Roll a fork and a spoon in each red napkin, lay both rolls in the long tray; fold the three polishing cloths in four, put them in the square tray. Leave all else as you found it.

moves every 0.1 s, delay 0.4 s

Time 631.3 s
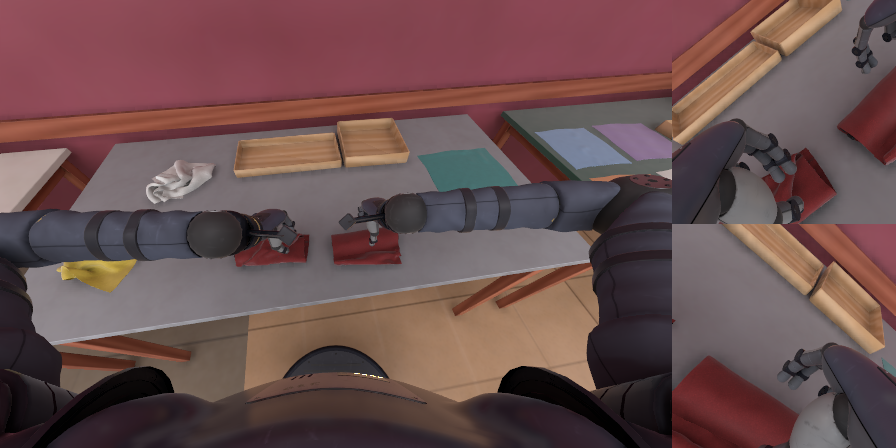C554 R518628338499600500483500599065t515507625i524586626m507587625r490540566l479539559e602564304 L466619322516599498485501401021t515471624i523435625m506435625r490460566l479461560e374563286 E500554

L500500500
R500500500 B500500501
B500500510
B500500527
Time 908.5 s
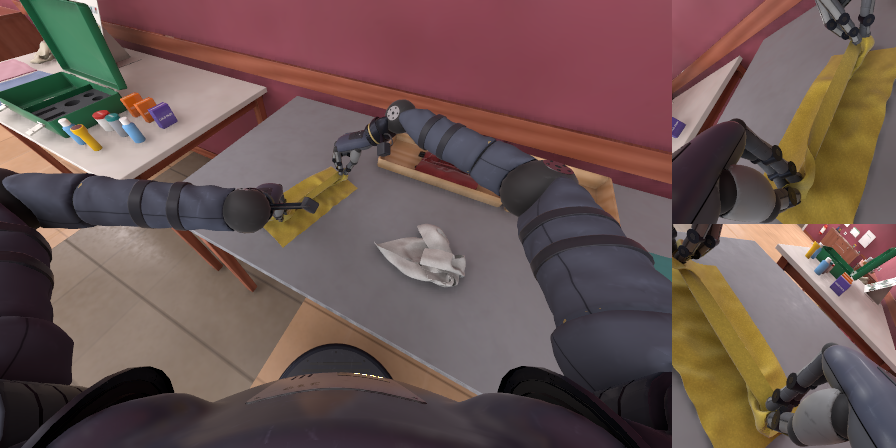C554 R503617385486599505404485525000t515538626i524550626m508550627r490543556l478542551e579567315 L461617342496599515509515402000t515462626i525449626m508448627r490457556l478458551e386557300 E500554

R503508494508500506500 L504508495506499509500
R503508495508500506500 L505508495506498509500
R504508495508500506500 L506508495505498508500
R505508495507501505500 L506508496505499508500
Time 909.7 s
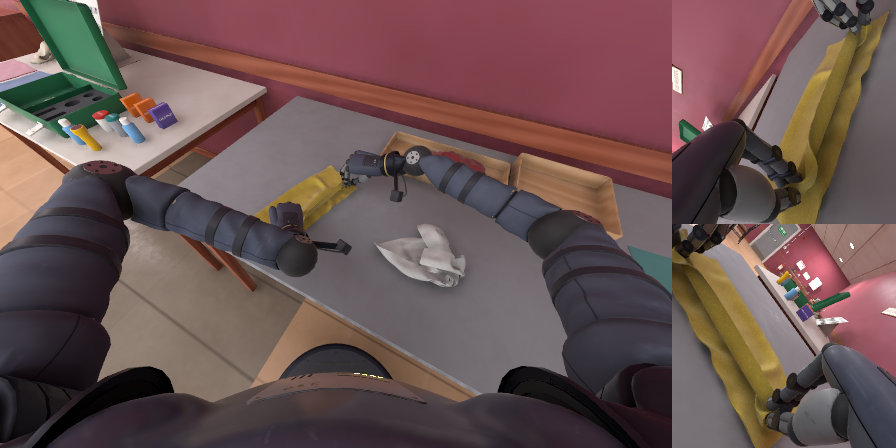C554 R507624380467588533410460518000t515538626i524550626m508550627r490543556l478542551e595583302 L465624338466588532506536407000t515462626i525449626m508448627r490457556l478458551e408565313 E500554

R500500499499500499500t500503498i500508501m499505498r500500503l500499501 L500498500499500498500t500498498i499496500m499497498r501502503l501501504
R500499499498500498500t500492498i500514500m500515499r500498508l500499504 L500498499t500508499i500486501m499488499r501503506l501502506
R500499499498500498500t500488499i501516500m499516499r500498508l501498507 L501499499499500499500t500512499i500484501m499486499r500501505l501502506
Ri500512498m499512500 L501499500499500499500t500512500i500487499m499488500r500500503
Rr500499503 L500500500t500506500i499495499m500495500r500500502l500501503
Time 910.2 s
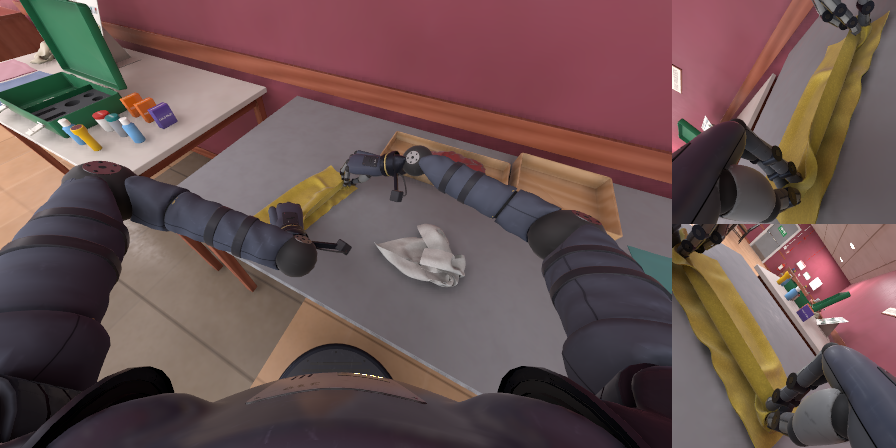C554 R507624380467589532410460518000t515538626i524550626m507550626r490543556l478542551e595583302 L466624338467589532506536407000t515462626i524449626m507448627r490457557l478458552e408565313 E500554

Rl500500502 Lr500500502
Lr500500502
Lr500500502
hold
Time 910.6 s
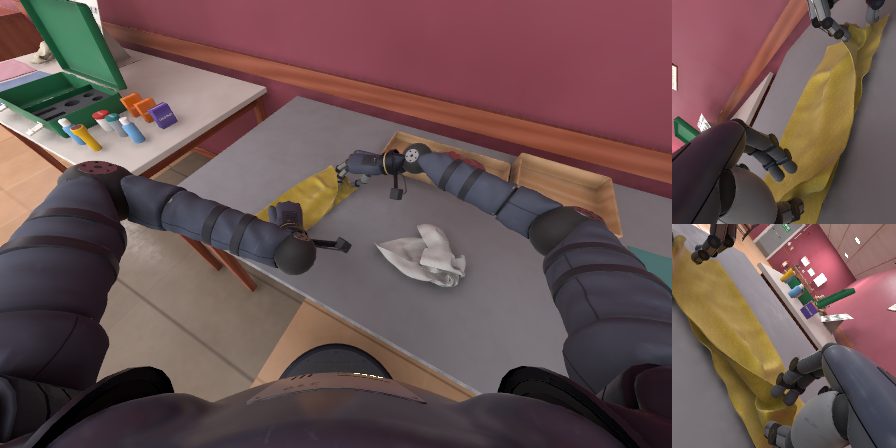C554 R507624380469590530409462519024t515527624i524566625m506567625r490541565l479539558e595581303 L466624338468590530507534406025t515473624i524433626m506433625r490459563l479461558e407565313 E500554

R501500500 L500500499
R503500499499500499500 L502500497499500499500
R506500497498500498500 L503500493498500497500
R509500495497500496500 L504500490496500496500
R511500493495500495500e507487501 L504500489496500496500
R511499493495500495500e506488501 L505499488496501496500
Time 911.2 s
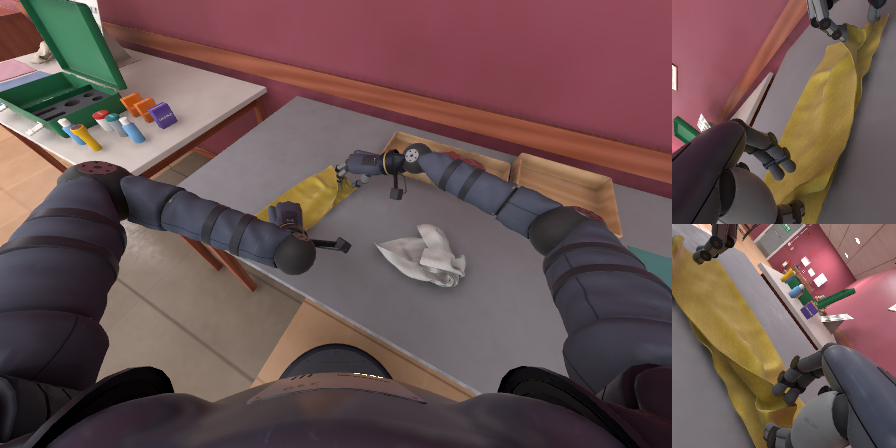C554 R507624380469590530409462519026t515526624i524567625m506568625r490540566l478540559e595581303 L466624338468590530507534406027t515474624i523432626m506432625r490460566l479461560e407565313 E500554

R511498494495500495500e506490499 L505498487495501496500
R510497494495500496500e505489500 L505498488495501496500
R510496494496500496500 L504496488495502495500
R508492494496501495500 L503493490495503496500
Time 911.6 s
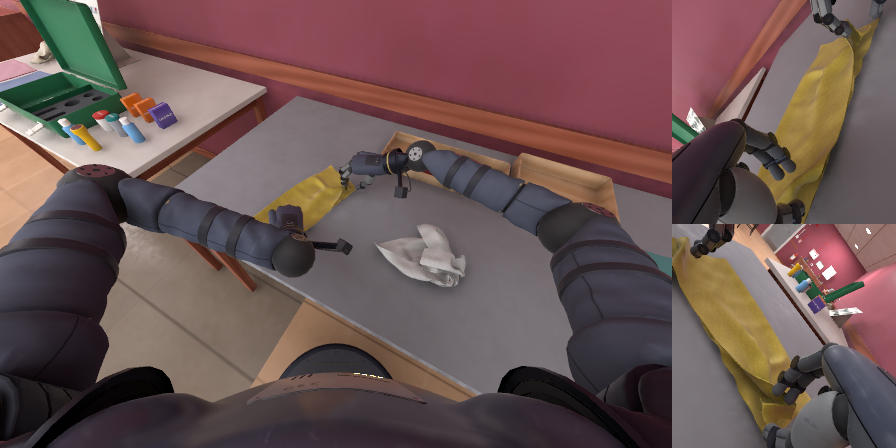C554 R511624378474593526407468521026t515526624i524567625m506568625r490540566l478540559e597578303 L468624334473593526509529405027t515474624i523432626m506432625r490460566l479461560e406566312 E500554

R505490495496501496500 L503491492495503497500
R503488497496501497500 L502488495496503497500
R502487499497502497500 L501486497497503497500
R501486499497502498500 L500486498497503498500e492487498
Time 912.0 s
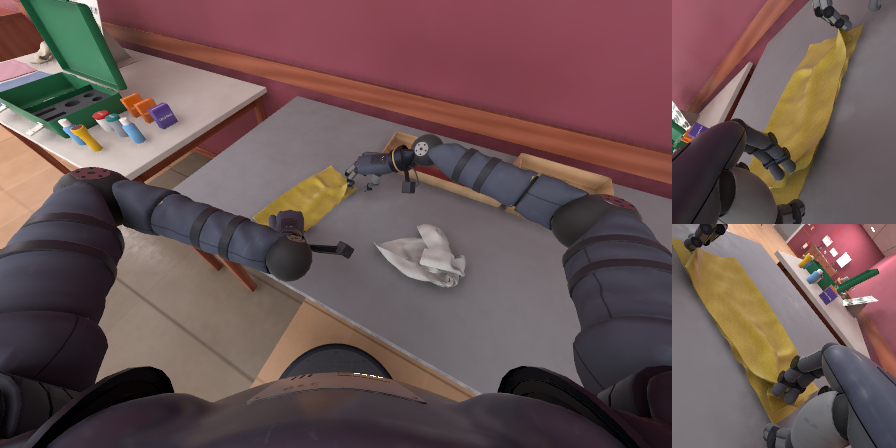C554 R516624375480596519406476523026t515526624i524567625m506568625r490540566l478540559e600573303 L470623328480596519508521403027t515474624i523432626m506432625r490460566l479461560e404567311 E500554

R501486499497502498500 L500486498497503498500
R501486499497502498500 L500486498497503498500
R500486499498502498500 L500486499497503498500
R500490499498502498500 L500490499498503499500
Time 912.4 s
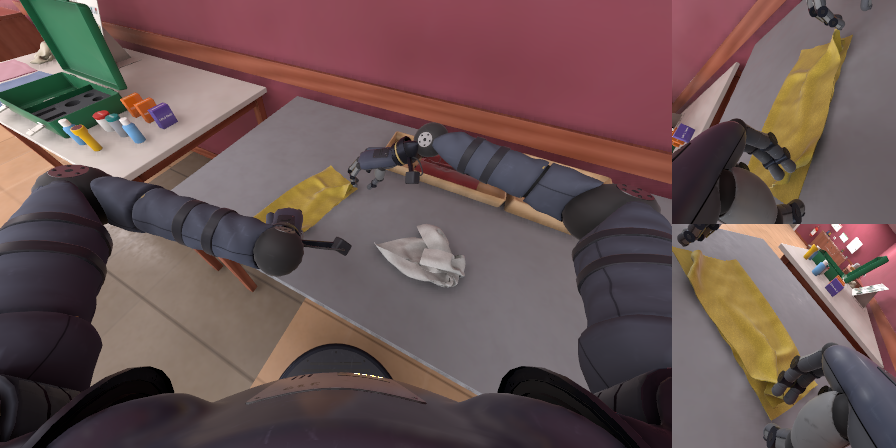C554 R518619373486598514405483526026t515526624i524567625m506568625r490540566l478540559e601568304 L471618325485598514504515401026t515474624i523432626m506432625r490460566l479461560e401564310 E500554

R500493500 L500493499499502499500
R500497500
hold
hold
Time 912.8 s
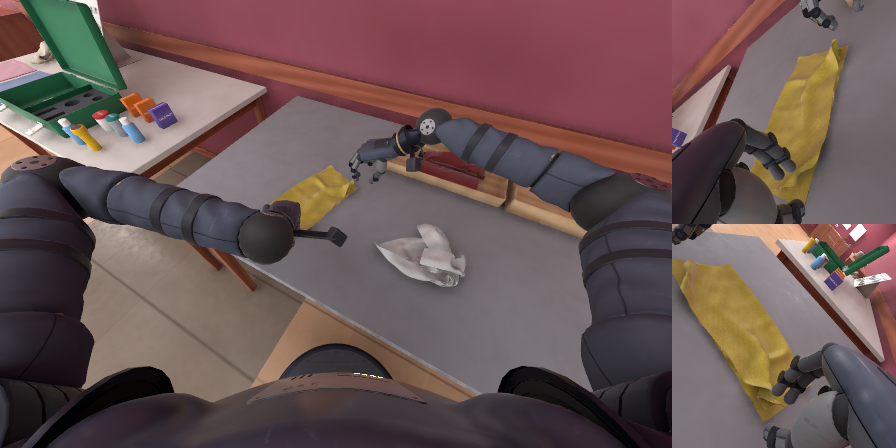C554 R518612372489599511406486530026t515526624i524567625m506568625r490540566l478540559e601564305 L471612324489599510500510401026t515474624i523432626m506432625r490460566l479461560e397559308 E500554

R497499496500504500500t500492500i500508500m500508500 L496499503499503500500t500508500i500492500m500492500
R493497491499509500500t500489500i500511500m500511500e505490498 L492498506499506499500t500511500i500489500m500489500
R490496487498512499500e505486498 L489497508499508498500t500509500
R489496485498514499500e505486498 L487496510499510498500
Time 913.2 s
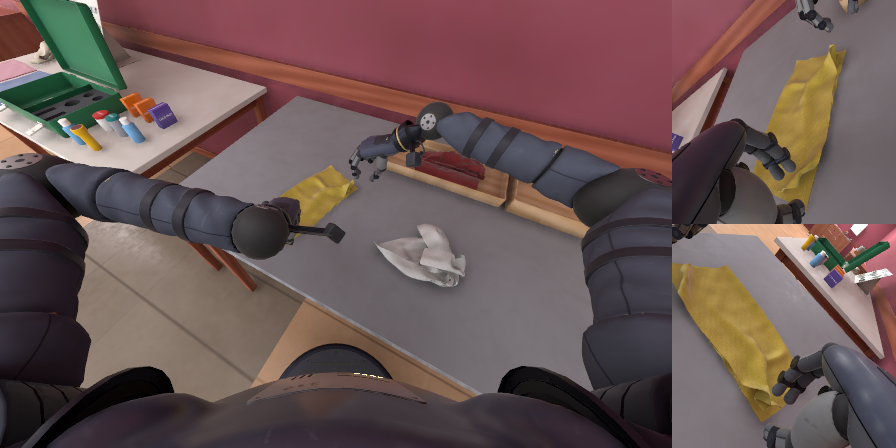C554 R518610372490599510406488531026t515526624i524567625m506568625r490540566l478540559e600563305 L471610324490599509498509400026t515474624i523432626m506432625r490460566l479461560e396558308 E500554

R488496484498516500500e503487499 L486496512499511498500
R487496484498516500500e501489500 L486497511499511498500
R487496484498516500500e498491502 L486496511499511498500
R487496484497516500500 L485497511498511498500
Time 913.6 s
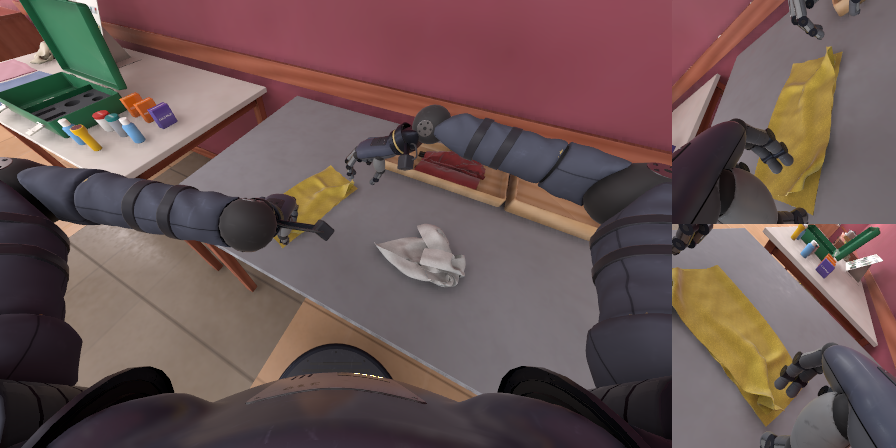C554 R516610369492599509410489542046t515517624i524577625m506577625r490540566l478540559e602559304 L469610326492599509490508401046t515483625i523423626m506423625r490460566l479461560e389556303 E500554

R487495485498516500500 L485496512498511498500
R487496485498516500500 L486496511499511498500
R487497484498516500500 L487497511499511498500
R485498484498516500500 L486497511499511498500
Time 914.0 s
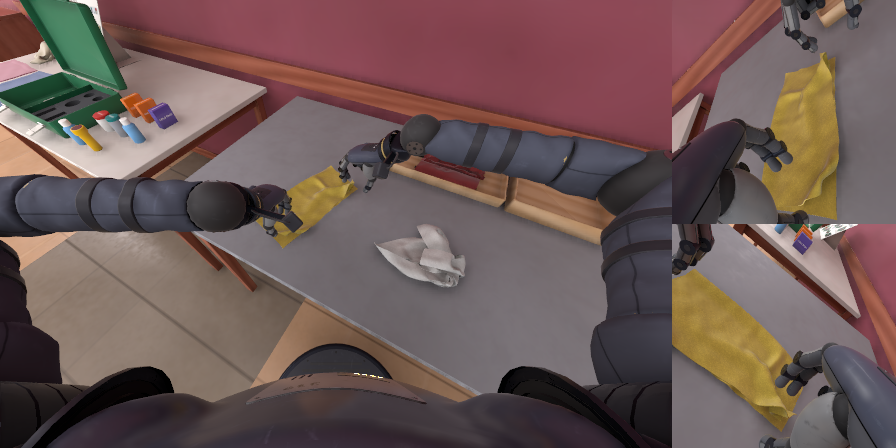C554 R510608362494600508423490563048t515515624i524578625m506579625r490540566l478540559e602554305 L463608331496600508474506404048t515484624i523422626m506422625r490460566l479461560e378554292 E500554

R481500485498516500500 L486497512499511498500
R477502485499516500500 L486498512498511498500
R476503485499516499500e467500516 L486500512498511499500
R476504485499515499500e466499515 L487502513498511499500
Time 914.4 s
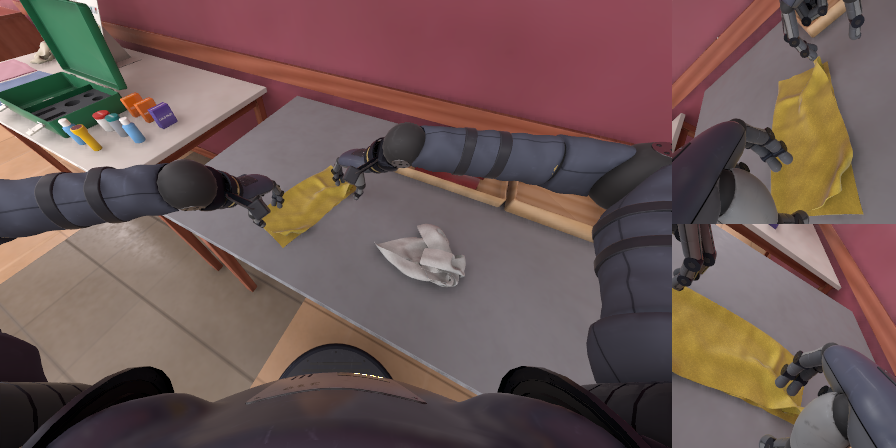C554 R505606355496600506440492580048t515515624i524578625m506579625r490540566l478540559e598554307 L457607337499600506457505410048t515484624i523422626m506422625r490460566l479461560e371552283 E500554

R476504485499515500500 L487503513498511498500
R476504485499516500500 L487504513498511498500
R476504485499516499500 L487504513497511499500
R476504485500516499500 L487504514497511499500
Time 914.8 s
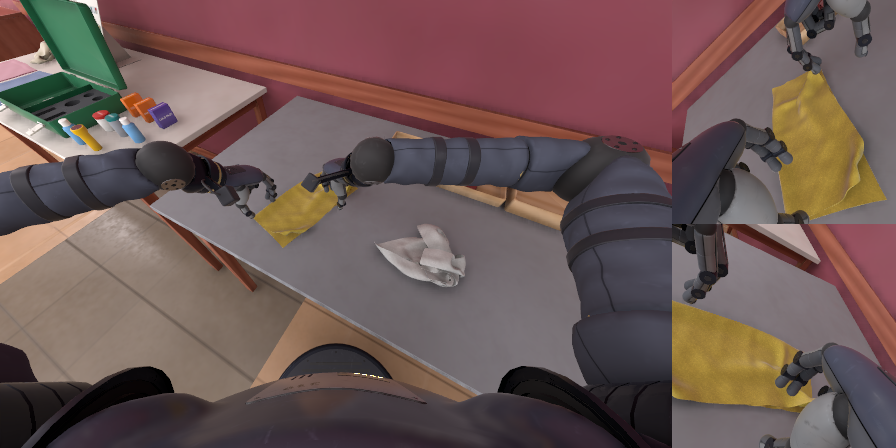C554 R495607348498600505462494592048t515515624i524578625m506579625r490540566l478540559e587555314 L451606342503600503443504418048t515484624i523422626m506422625r490460566l479461560e368551277 E500554

R476504485500516499500 L487505514498511499500
R476504485499515500500 L488505513498511499500e504501508
R476506486499515500500 L488504513498511498500
R476509488499516500500 L487504513497511498500
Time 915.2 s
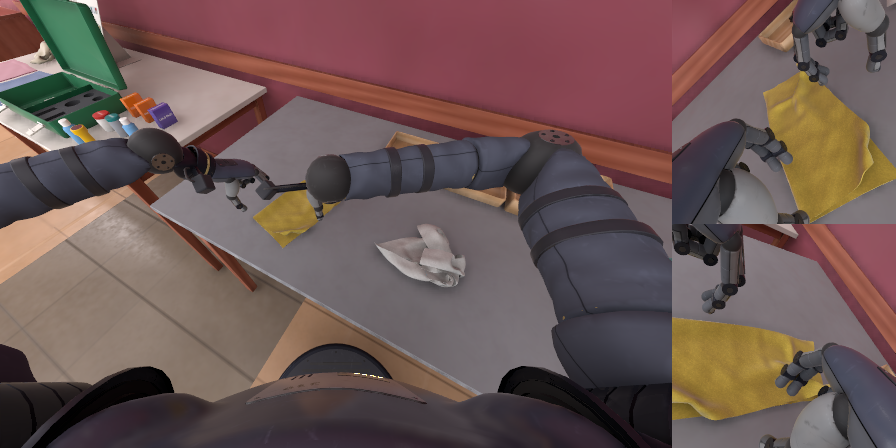C554 R485609342499600504485496599048t515515624i524578625m506579625r490540566l478540559e570557319 L445608348505600498430502429048t515484624i523422626m506422625r490460566l479461560e368552277 E500554

R477515491499516500500e459511495 L488505513497511499500
R478520493499515500500e463513493 L488504513498511499500
R483517496499511500500e473513493 L491503510498508499500
R490511497499507500500e484508495 L495501506499505499500
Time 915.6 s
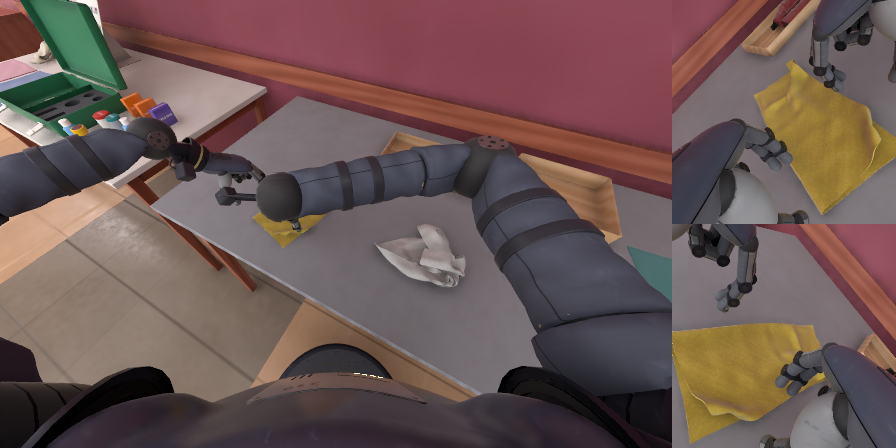C554 R474611335500600504510496599048t515515624i524578625m506579625r490540566l478540559e551561320 L439610354507600493419502442048t515484624i523422626m506422625r490460566l479461560e370553281 E500554

R496505498 L498500503500503500500
R499502499500501500500
hold
hold
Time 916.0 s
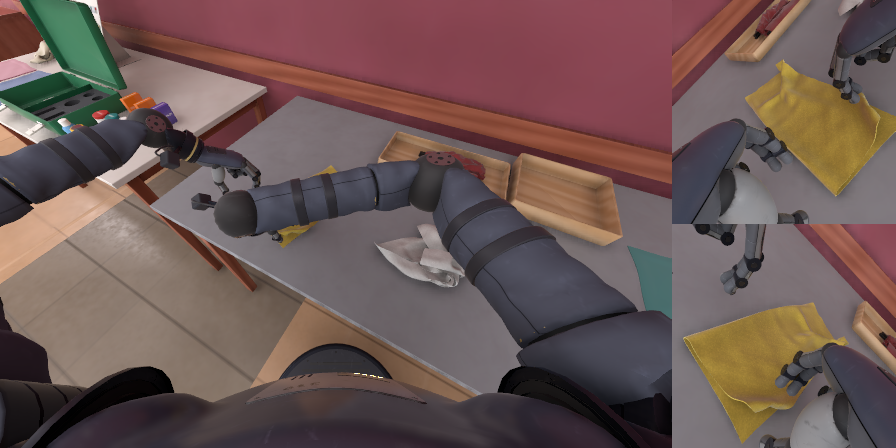C554 R465618332501600502531498595048t515515624i524578625m506579625r490540566l478540559e536566318 L434612359508599488411501455048t515484624i523422626m506422625r490460566l479461560e373555286 E500554

R500502500
R500505501500501500500
R500508502500502500500
R500509502
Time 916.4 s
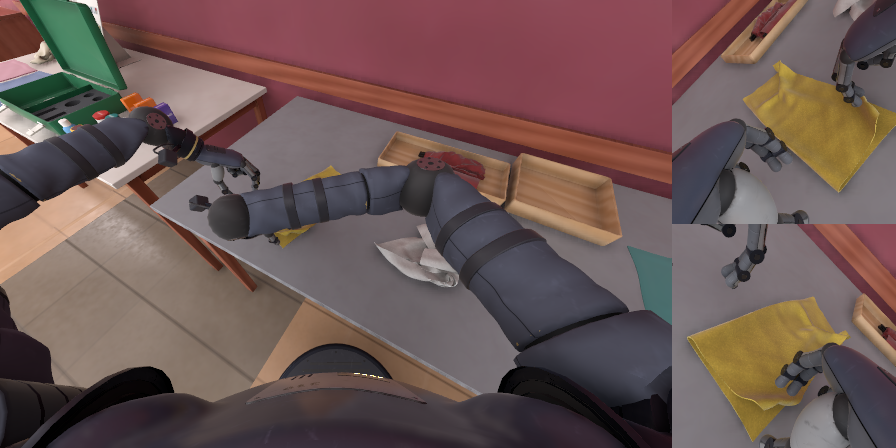C554 R463620332501600501534498594048t515515624i524578625m506579625r490540566l478540559e534567317 L434612360508599488410502457048t515484624i523422626m506422625r490460566l479461560e374556287 E500554

R499510501501502500500
R499510501
R500510501500502500500
R500510501500502500500
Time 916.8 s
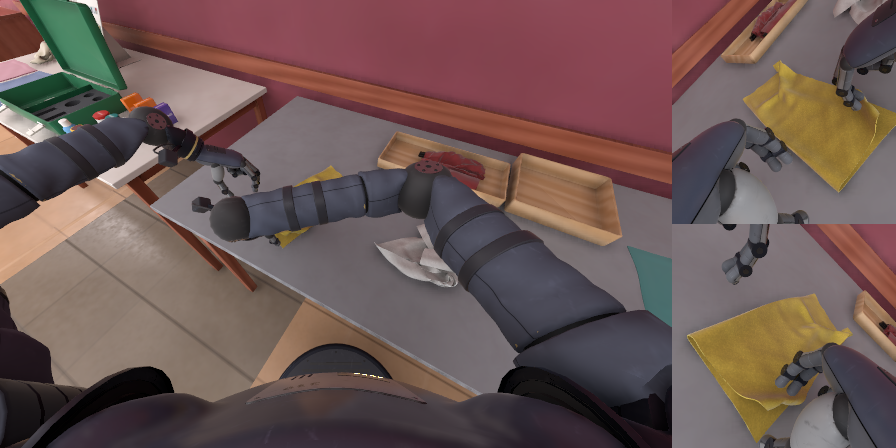C554 R463622332501600501536498593048t515515624i524578625m506579625r490540566l478540559e533568317 L434612360507599488410501457048t515484624i523422626m506422625r490460566l479461560e374556287 E500554

R500507501
R500505501501501500500
Re499507498
hold
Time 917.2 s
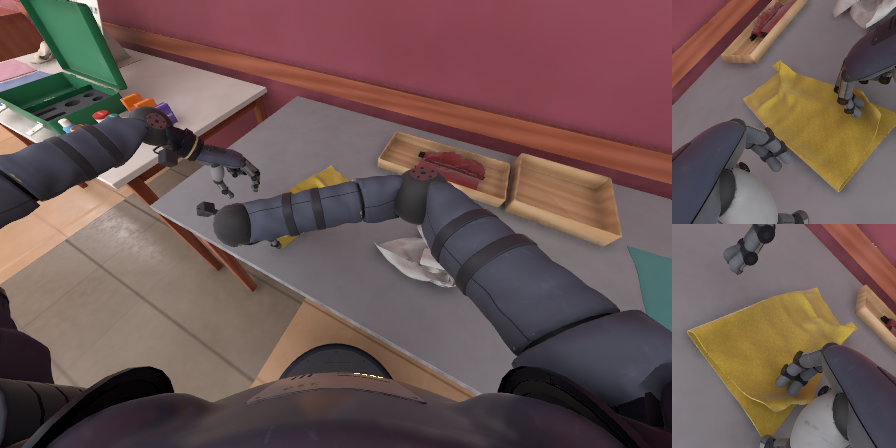C554 R463627333502600502539498592048t515515624i524578625m506579625r490540566l478540559e533571316 L434612360507599488410501457048t515484624i523422626m506422625r490460566l479461560e374556287 E500554

hold
hold
R501501501t500506500i500495500m500495500
R502501503
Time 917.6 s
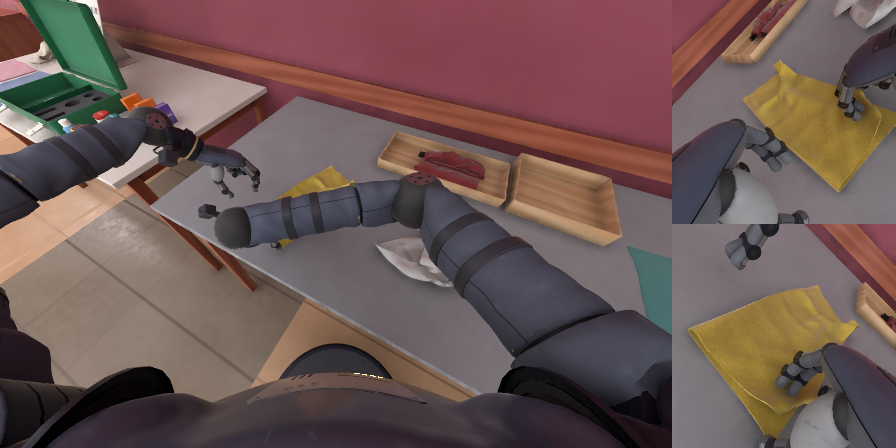C554 R463628333502600503540497592048t515516624i524578625m506579625r490540566l478540559e532573315 L434612360507599488410501457048t515484624i523422626m506422625r490460566l479461560e374556287 E500554

R502501504i500495500m500495500
R502501505t500505500i500496500m500496500
R502501505i500496500m500496500
R502501504500500500500t501505500i500496500m500496500
R502501504t501505500i500496500m500496500
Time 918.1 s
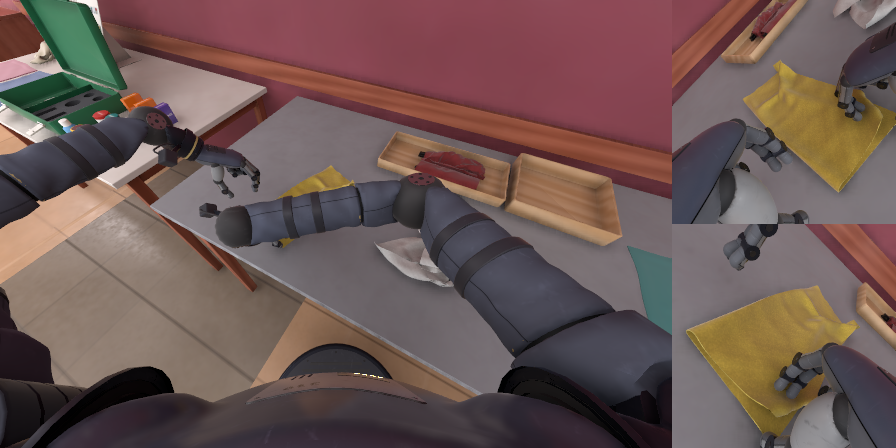C554 R463628334501600503540497592040t515519624i524574625m506574625r490540566l478540559e532573315 L434612360507599488410502457048t515484624i523422626m506422625r490460566l479461560e374556287 E500554

R502501504t500505500i500496501m500496501
Rt500505500i500496501m500496501
Rt500506500i500495500m500496500
Rt500506500i500493500m500495500
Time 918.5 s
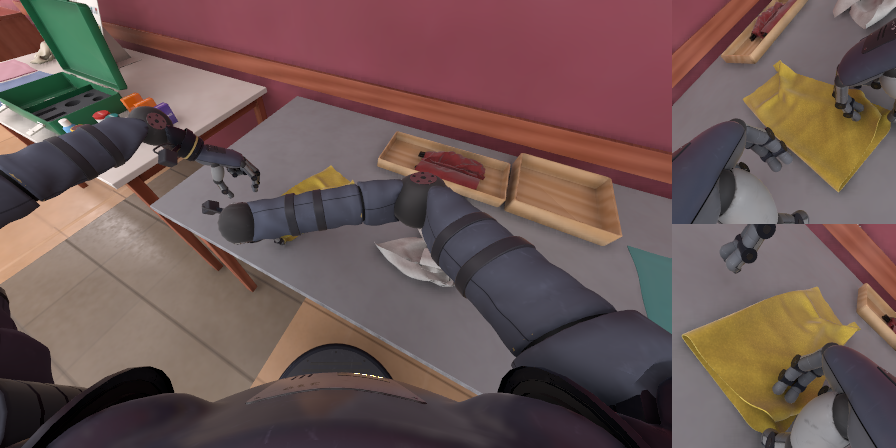C554 R464628335501600502540497592032t515522625i524569625m506569625r490540566l478540559e533573315 L434612360507599488410502457048t515484624i523422626m506422625r490460566l479461560e374556287 E500554

Rt500506500i500493500m500495500
Rt500506499i500493499m500495500
Rt500506500i500493499m500495500
Rt500505500i500494500m500495500
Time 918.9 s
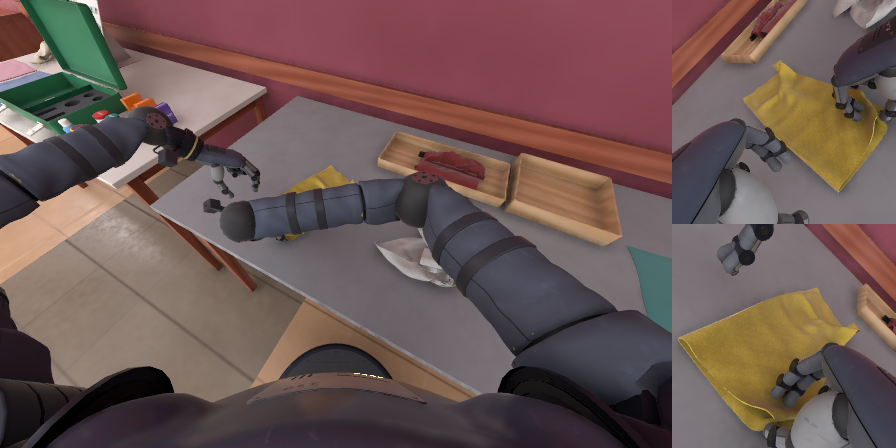C554 R464628336501600503540497592021t515528625i524563626m506564625r490540566l478540559e534573316 L434612360507599488410501457048t515484624i523422626m506422625r490460566l479461560e374556287 E500554

Rt500505500i500495500m500495500
Rt500507499i500494499m500495500
Ri500494499m500495500
Rt500504499i499496499m500499499
